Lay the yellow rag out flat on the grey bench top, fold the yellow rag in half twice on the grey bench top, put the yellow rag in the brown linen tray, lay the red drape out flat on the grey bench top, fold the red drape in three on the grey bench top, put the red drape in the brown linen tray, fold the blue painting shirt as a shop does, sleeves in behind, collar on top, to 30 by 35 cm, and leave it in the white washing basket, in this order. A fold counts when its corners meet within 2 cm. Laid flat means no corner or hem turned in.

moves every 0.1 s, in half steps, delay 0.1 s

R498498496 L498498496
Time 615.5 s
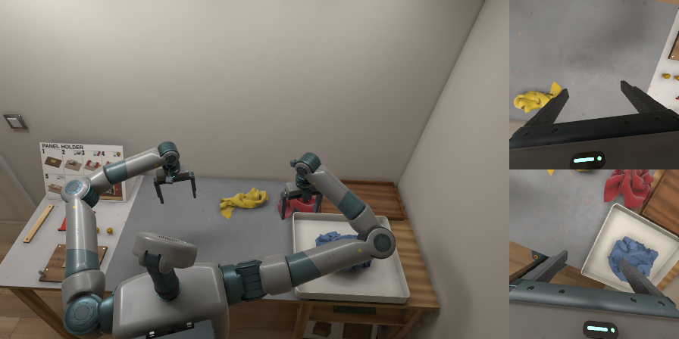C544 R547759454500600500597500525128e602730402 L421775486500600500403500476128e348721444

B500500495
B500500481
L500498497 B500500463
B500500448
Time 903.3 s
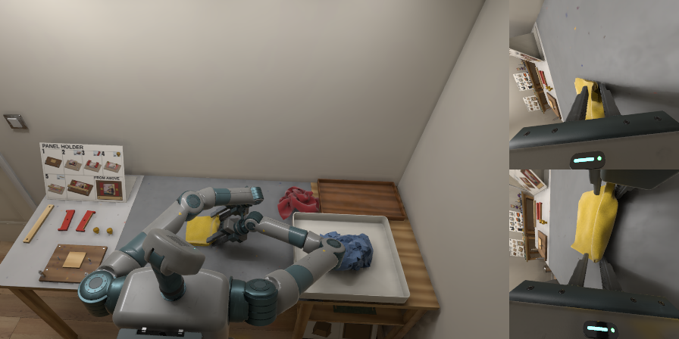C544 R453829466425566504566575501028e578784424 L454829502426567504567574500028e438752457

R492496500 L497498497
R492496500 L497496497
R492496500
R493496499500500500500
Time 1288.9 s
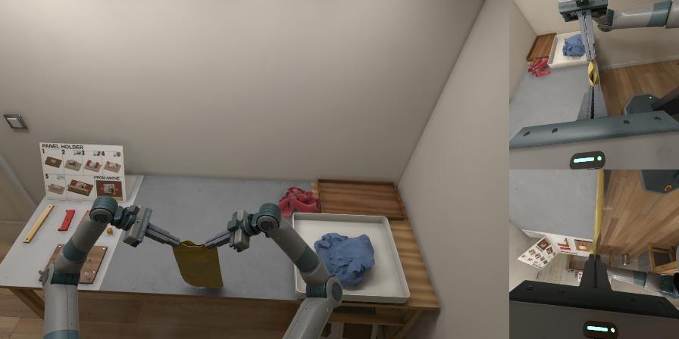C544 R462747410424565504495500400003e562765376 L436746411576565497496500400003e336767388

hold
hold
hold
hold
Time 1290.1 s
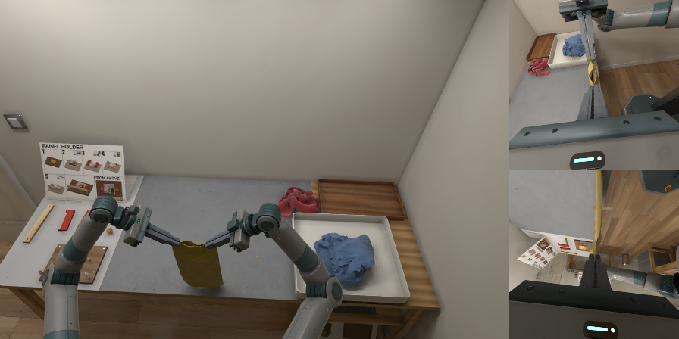C544 R462747410424565504495500400003e562765376 L436746411576565497496500400003e336767388

hold
hold
hold
hold
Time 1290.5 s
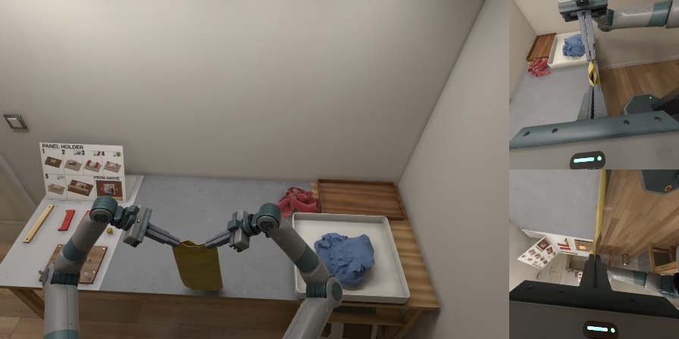C544 R462747410424565504495500400003e562765376 L436746411576565497496500400003e336767388

hold
hold
hold
hold
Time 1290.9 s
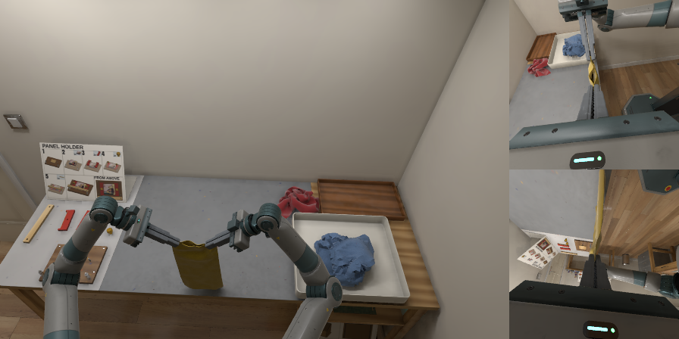C544 R462747410424565504495500400003e562765376 L436746411576565497496500400003e336767388

hold
hold
R501502490 L498504490
R501508482 L496512483499502499500
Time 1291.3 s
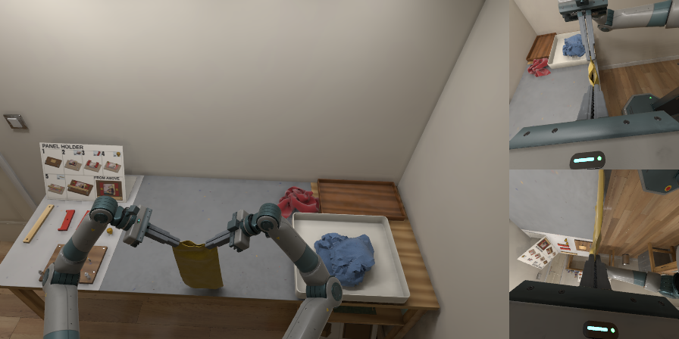C544 R462747410424565504495500400003e562765376 L436746411576565497496500400003e336767388

R502520474499500501500 L493524478
R502528474497500503500 L492532479497502497500
R501532499494500503500 L494534500496502499500
R501528528492500500500 L498530526492500500500
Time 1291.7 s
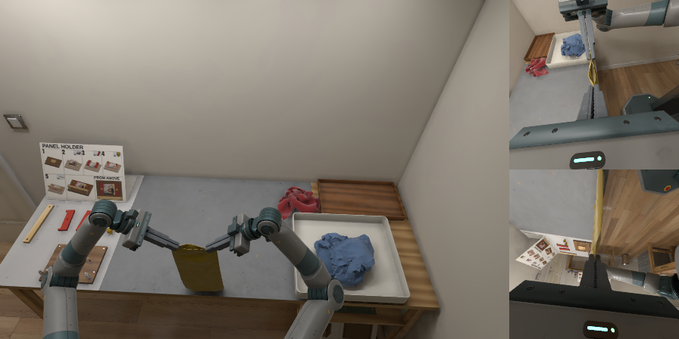C544 R462750407423564503495500400003e564769373 L435750408577564496495499400003e334771385

R501522550489498501500 L499524548489500501500
R503520559489500501500 L500522559489500501500
R501518558489500501500 L500520562489500501500
R501520558490502499500 L503520559490498502500
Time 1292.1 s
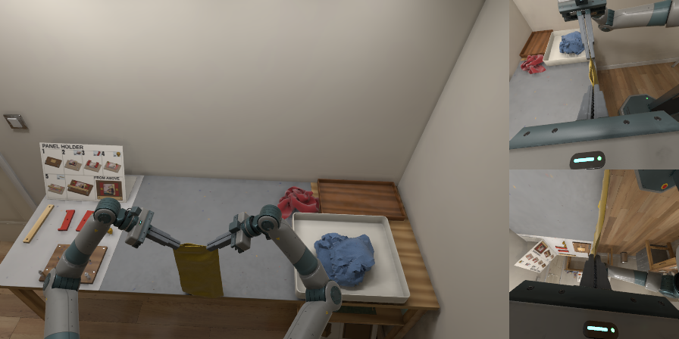C544 R463754413423564499496494400003e562770375 L435754415577564492495494400003e336773386

R501522558490500499500 L503522559490498502500
R503526559490500499500 L504526561490498502500
R504528558 L506528559
R506530556 L506528559
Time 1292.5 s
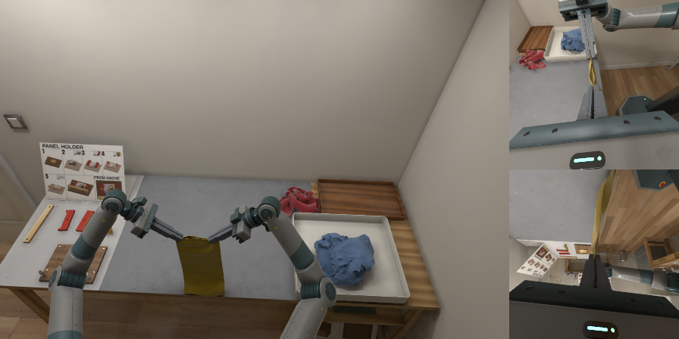C544 R463758424423563494496487401003e556770378 L436759426576563488495487401003e341772389

R501532555 L506530556
R500534554500502500500 L505532554500500500500
R501538555 L504536552
R503540554 L504540549
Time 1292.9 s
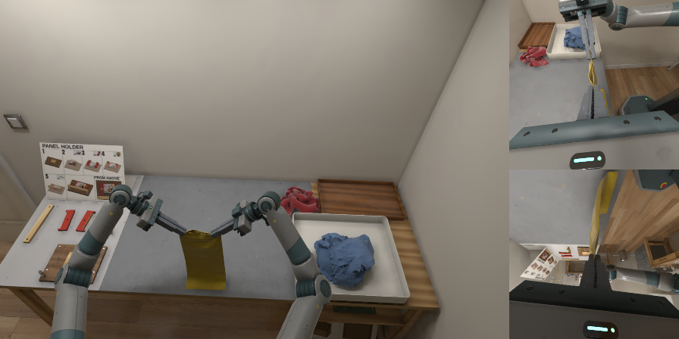C544 R463763433423563494496486401003e554770379 L437763435576563487495486401003e344772390

R502534542 L503534538
R503522530 L501526525
R501510514 L499514513
hold
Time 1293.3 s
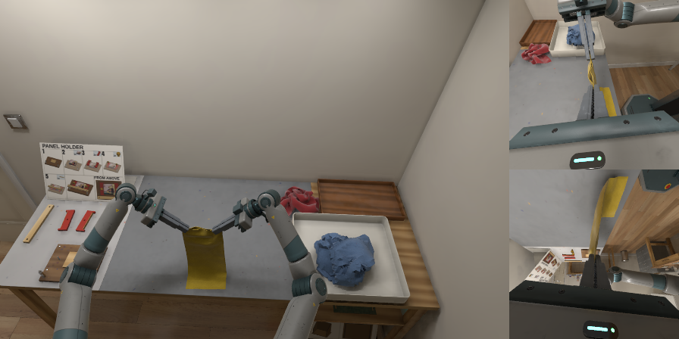C544 R464769440423563494496486401003e551771381 L437769442576563487495486401003e347773391

L500500500
hold
hold
hold
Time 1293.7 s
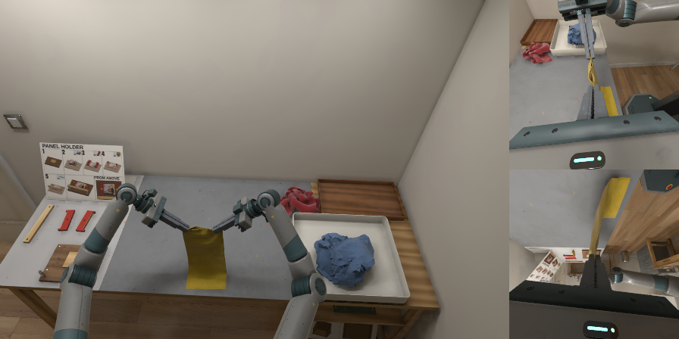C544 R464770441423563494496486401003e550771381 L437770443576563487495486401003e348774391

R500498497
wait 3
R500506506 L499504504
R501514514 L499514510
R503530527501500499500 L501526520501500501500
R503542535504500498500 L503538527504500501500
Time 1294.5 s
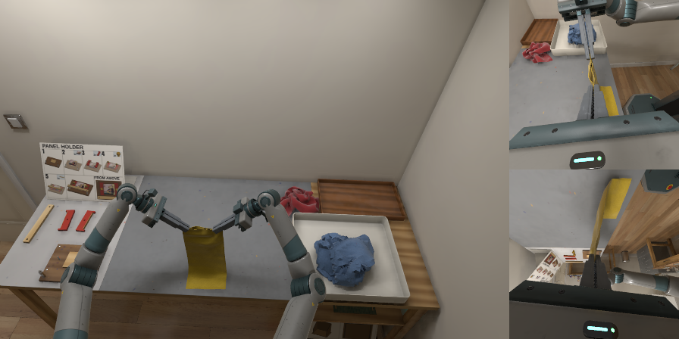C544 R464772443423563494496486401003e549771381 L437772444576563487495486401003e348774391

R503550541507500498500 L502544534507500501500
R502554542508500500500 L502550537508498500500
R501554541511500499500 L502552537510498501500
R500554538511500499500 L503552535511498499500
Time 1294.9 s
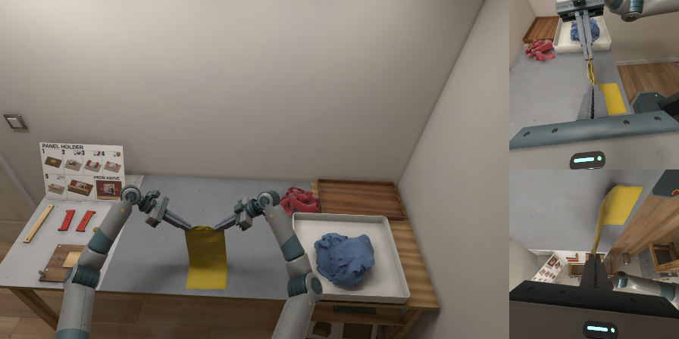C544 R464780451423564496496490401003e547774382 L438780450576564490495490401003e350776391

R502554537514502499500 L503552538514498499500
R505554537517502499500 L505554537517498499500
R507556534523500499500 L504556534521500500500
R508556527527500497500 L504558525527500500500
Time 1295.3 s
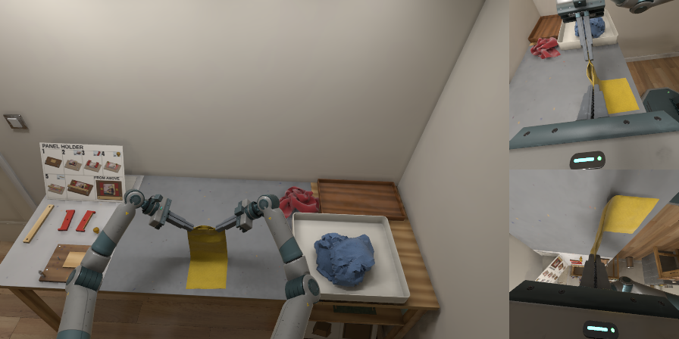C544 R465790457423564502496499400003e546777381 L438789457577564496496499400003e351780390

R506548508531500499500 L502550507533500500500e486552474
R504536487534502498500 L499540483535500500500
R500526465537500498500 L498528463537500498500
R501520452538500500500e547566443 L499520450538500497500
